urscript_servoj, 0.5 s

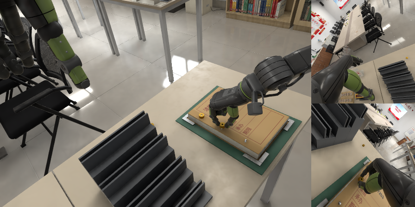R joints 56 83 -67 131 -130 58 -128, 407 -311 54, 0 -1 -100, 100 8 0, 5, tips 15 32 124, 16 59 125, 7 45 62, -10 43 56, -22 42 51. L joints 112 7 -53 68 61 -115 50, 515 30 450, 0 0 -100, -100 0 0, 96, tips 15 12 123, 21 -106 124, 4 -106 125, -13 -107 122, -28 -104 102. Torso joints 336. Camera 270 132 567, 49 -57 -66, -83 -53 -16
servoj([0.9689, 1.4494, -1.1747, 2.2787, -2.2610, 1.0200, -2.2327]) # right
rq_move(242) # right
set_thumb([0.015, 0.032, 0.124]) # right
set_index([0.016, 0.059, 0.125]) # right
set_middle([0.007, 0.045, 0.062]) # right
set_ring([-0.010, 0.043, 0.056]) # right
set_little([-0.022, 0.042, 0.051]) # right
servoj([1.9576, 0.1221, -0.9290, 1.1954, 1.0652, -2.0072, 0.8738]) # left
rq_move(0) # left
set_thumb([0.015, 0.012, 0.123]) # left
set_index([0.021, -0.106, 0.124]) # left
set_middle([0.004, -0.106, 0.125]) # left
set_ring([-0.013, -0.107, 0.122]) # left
set_little([-0.028, -0.104, 0.102]) # left
set_torso([0.336])

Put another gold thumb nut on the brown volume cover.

servoj([0.9619, 1.4481, -1.1791, 2.2803, -2.2731, 1.0151, -2.2252]) # right
rq_move(255) # right
set_thumb([0.016, 0.044, 0.121]) # right
set_index([0.018, 0.046, 0.121]) # right
set_ring([-0.010, 0.044, 0.056]) # right
set_little([-0.021, 0.041, 0.051]) # right
